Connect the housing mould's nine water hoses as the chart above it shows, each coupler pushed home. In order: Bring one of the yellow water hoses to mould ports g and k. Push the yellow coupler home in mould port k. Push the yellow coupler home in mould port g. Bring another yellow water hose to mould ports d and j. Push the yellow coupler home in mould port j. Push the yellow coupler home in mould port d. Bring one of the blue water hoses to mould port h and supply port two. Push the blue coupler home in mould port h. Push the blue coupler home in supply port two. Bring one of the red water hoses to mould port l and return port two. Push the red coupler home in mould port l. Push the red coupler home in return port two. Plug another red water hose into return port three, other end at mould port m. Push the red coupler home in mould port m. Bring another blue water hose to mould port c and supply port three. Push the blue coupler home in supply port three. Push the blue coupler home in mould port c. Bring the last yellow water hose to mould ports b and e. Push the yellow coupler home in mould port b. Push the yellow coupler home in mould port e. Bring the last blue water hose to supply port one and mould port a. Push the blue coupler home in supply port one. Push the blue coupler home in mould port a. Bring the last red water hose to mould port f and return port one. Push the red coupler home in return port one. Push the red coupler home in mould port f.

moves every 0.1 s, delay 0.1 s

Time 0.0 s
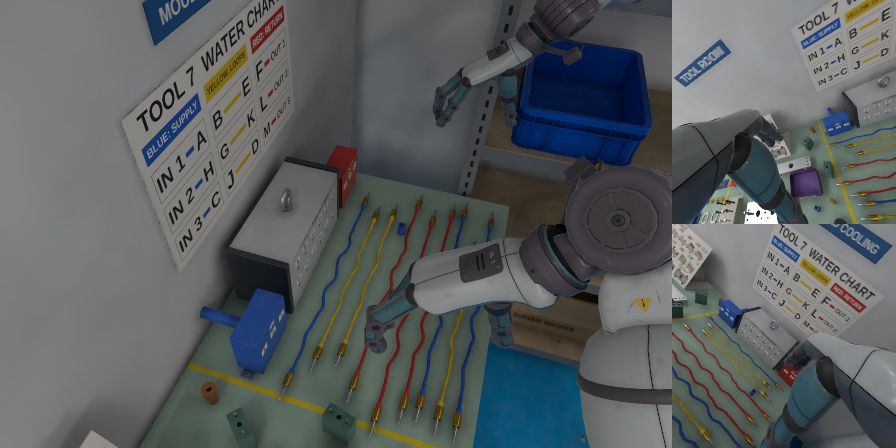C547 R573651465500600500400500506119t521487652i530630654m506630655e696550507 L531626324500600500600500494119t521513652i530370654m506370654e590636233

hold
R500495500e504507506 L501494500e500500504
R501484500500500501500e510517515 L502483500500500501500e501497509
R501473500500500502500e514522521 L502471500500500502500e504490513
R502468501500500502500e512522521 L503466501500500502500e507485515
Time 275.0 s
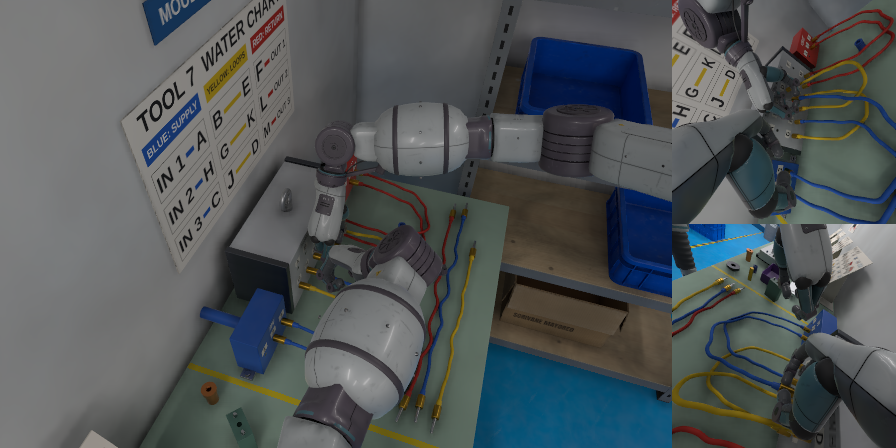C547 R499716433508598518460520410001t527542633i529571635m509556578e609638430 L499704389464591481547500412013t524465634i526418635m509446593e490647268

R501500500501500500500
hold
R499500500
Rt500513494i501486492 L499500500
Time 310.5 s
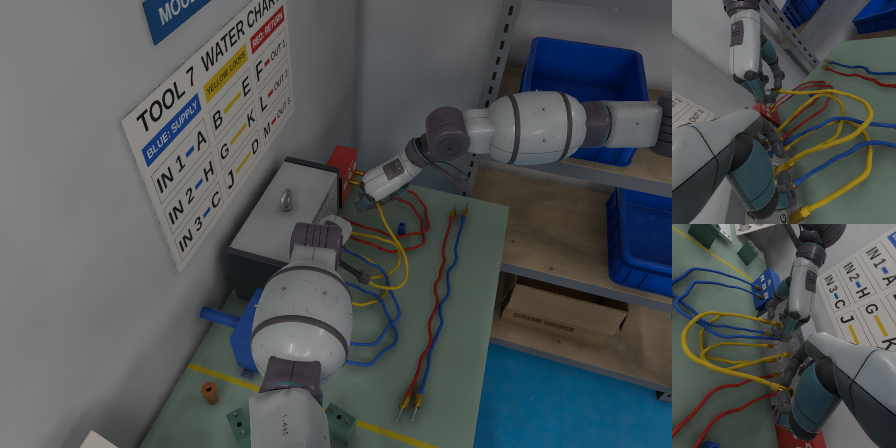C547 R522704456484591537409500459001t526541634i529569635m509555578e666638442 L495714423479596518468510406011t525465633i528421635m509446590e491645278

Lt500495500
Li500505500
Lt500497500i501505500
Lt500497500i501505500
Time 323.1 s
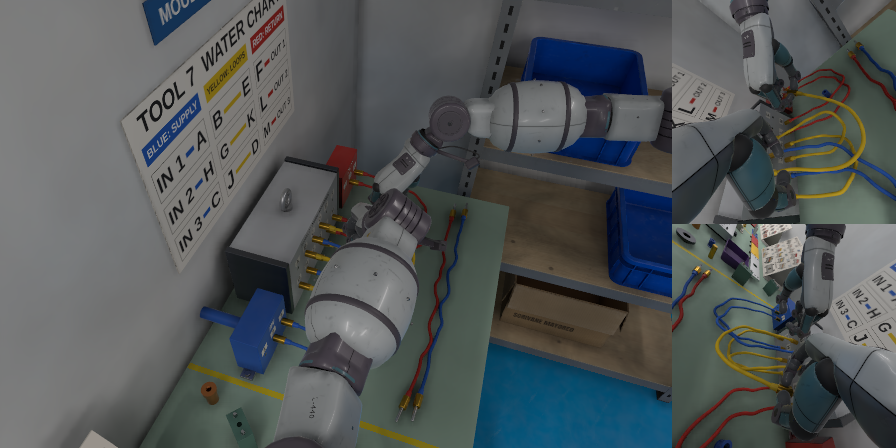C547 R529703453480596521423498436001t527541634i529569635m509555578e667637443 L510700415465593496511500401012t524465633i526419636m509446593e493645283

R510500495494487498500 L523494491499484504500
R510500495494487497500 L522493491499485504500
R508501496495490497500 L518495492499488503500
R505501498496493498500 L512498494499492502500
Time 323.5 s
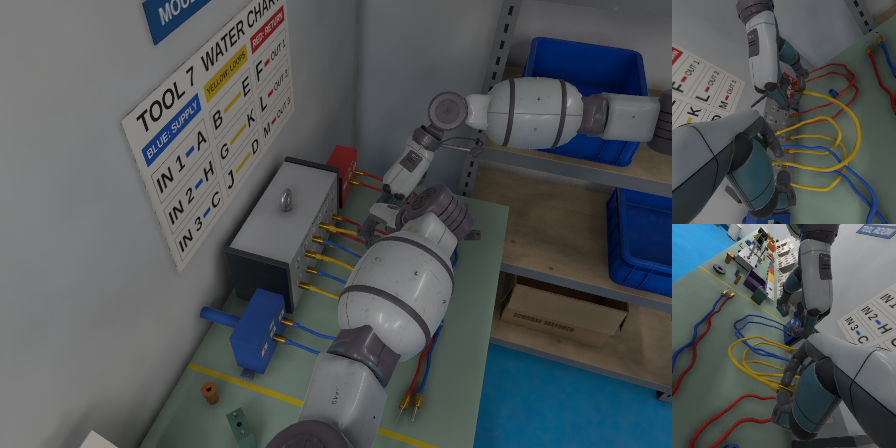C547 R533703450480598509436494423001t527541634i529569635m509555578e665638442 L519697411463592488532500405012t524465633i526419636m509446593e497648289

R502499499 L506498497499496501500
hold
R500500500500500499500
hold
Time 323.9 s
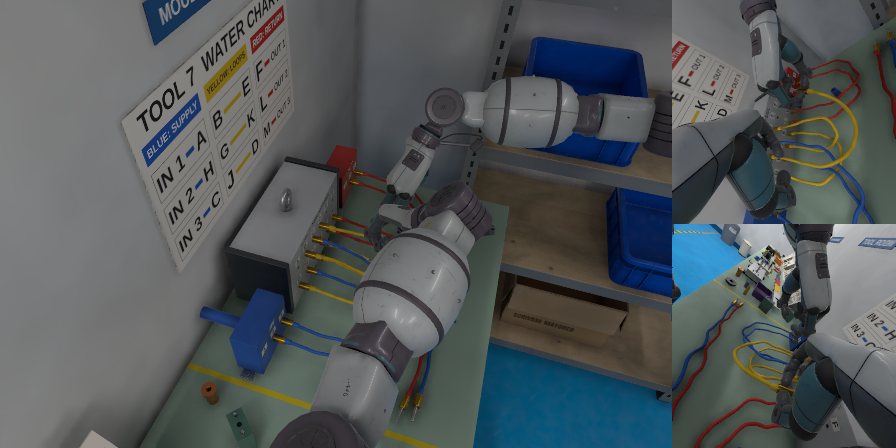C547 R535704449481598505441493420001t527541634i529569635m509555578e664638442 L523696409463591485539500408012t524465633i526419636m509446593e499650291

R500500500
hold
hold
R500502500
Re499497501
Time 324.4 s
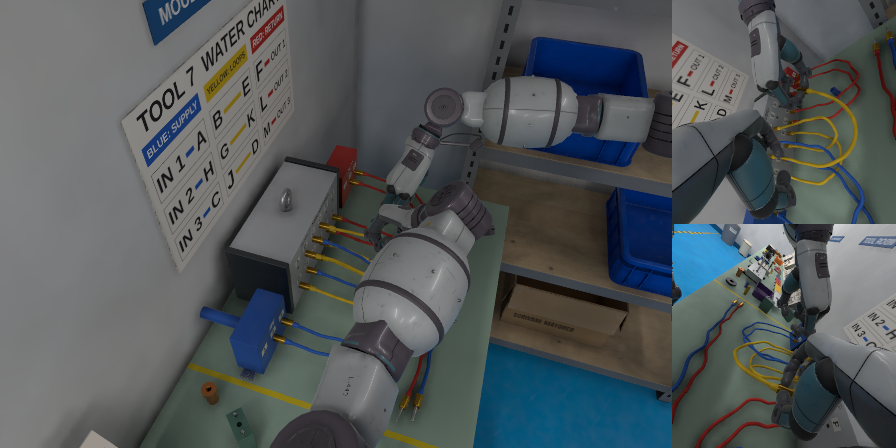C547 R535704449482598505441493419001t527541634i529569635m509555578e663638442 L523697409462591484539500408012t524465633i526419636m509446593e499650291

hold
hold
hold
hold
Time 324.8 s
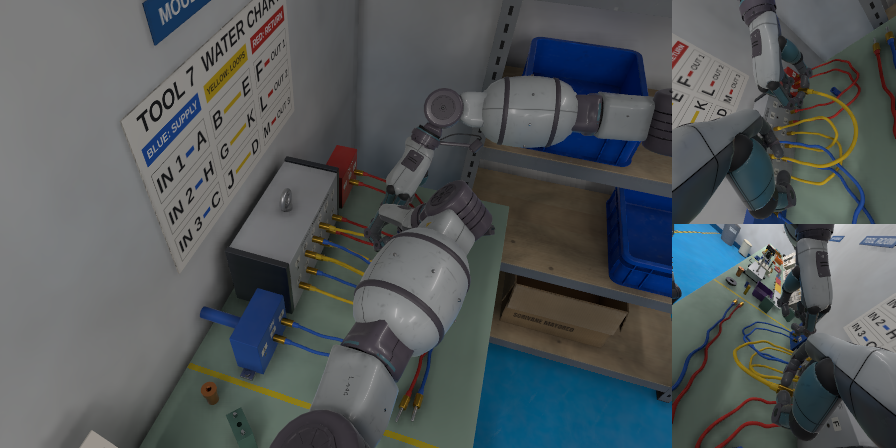C547 R535704450482598505441493420001t527541634i529569635m509555578e663638442 L523697409462591484539500408012t524465633i526419636m509446593e499649291

hold
B504498504
B514493516
B526487529
B532484534
